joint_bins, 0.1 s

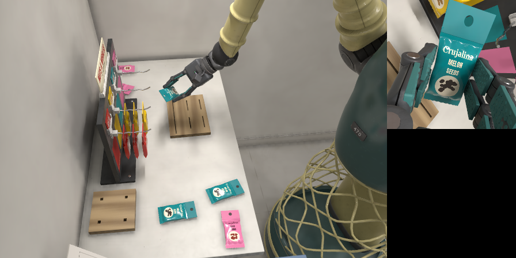R joints 148 0 -20 136 -19 38 -29, 660 -393 190, 74 -15 -66, 36 -74 57, 46. Torso joints 605. Base. Camera 836 439 951, -19 -63 -75, -96 28 0

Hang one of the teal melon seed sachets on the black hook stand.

123 139 131 128 133 150 133 100 128 128 128 128
